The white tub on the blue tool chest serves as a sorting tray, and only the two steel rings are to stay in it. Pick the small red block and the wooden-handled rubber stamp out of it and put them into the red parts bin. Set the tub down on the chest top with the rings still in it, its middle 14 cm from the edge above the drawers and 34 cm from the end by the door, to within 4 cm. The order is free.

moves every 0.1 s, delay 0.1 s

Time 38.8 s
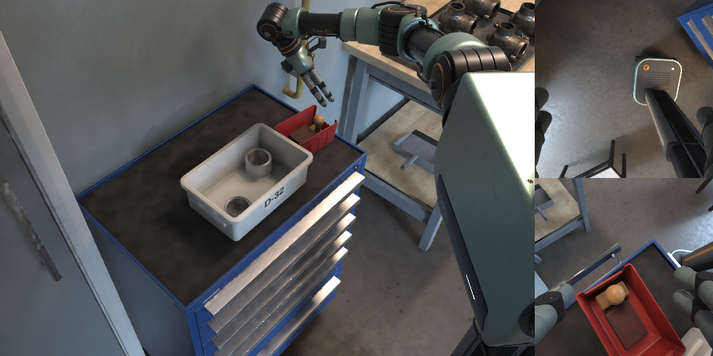C549 R538710517557582492516480403089t500446645i512552647m488553647e574643484 L525651266501600498497502600126t500575645i512426647m488426647e589577221

done
